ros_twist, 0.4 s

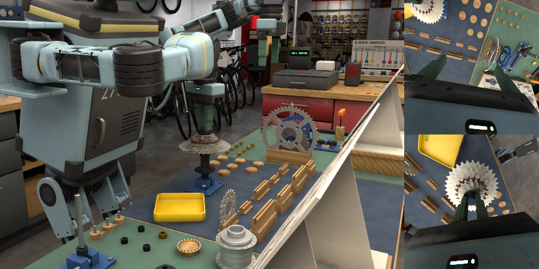R 352 28 190, 0 0 -100, -93 37 0, 18. L 464 238 358, 0 0 -100, 0 100 0, 110. Camera 833 -931 451, -44 86 -26, 89 45 0

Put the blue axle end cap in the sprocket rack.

right_twist: {linear: {x: 0.000, y: 0.000, z: 0.004}, angular: {x: 0.00, y: 0.00, z: 0.01}}
right_gripper: {position: 0.000}
left_twist: {linear: {x: 0.000, y: 0.000, z: 0.000}, angular: {x: 0.00, y: 0.00, z: 0.00}}
left_gripper: {position: 0.110}
